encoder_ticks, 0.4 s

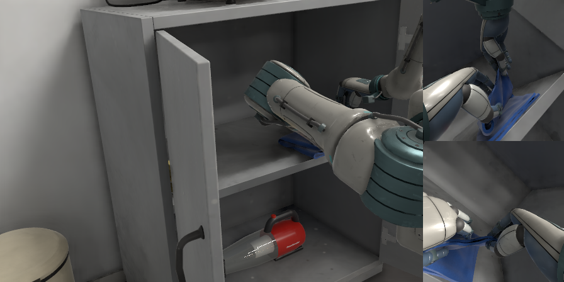R joints 155 4 -18 128 -30 51 -1, 573 -320 102, 52 -6 -85, 84 -12 53, 1, tips 15 38 123, 21 54 121, 4 53 123, -13 48 119, -28 50 106. L joints 102 -7 51 89 -32 73 -64, 562 -256 55, 66 -47 -58, -47 34 -81, 30, tips 15 -28 121, 21 -76 123, 4 -69 123, -12 -68 120, -28 -70 108. Torso joints 376. Camera -177 673 492, 76 -54 -36, -60 -80 -7
3812,2095,1846,3505,1709,2624,2039,1,15,38,123,21,54,121,4,53,123,-13,48,119,-28,50,106,3207,1963,2632,3063,1681,2873,1325,30,15,-28,121,21,-76,123,4,-69,123,-12,-68,120,-28,-70,108,376

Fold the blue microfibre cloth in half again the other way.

3810,2095,1846,3505,1708,2626,2039,0,17,57,115,20,46,118,5,48,121,-13,48,119,-28,50,106,3230,1994,2634,3099,1679,2872,1326,38,15,-19,122,21,-76,123,4,-76,123,-12,-76,120,-28,-77,108,377
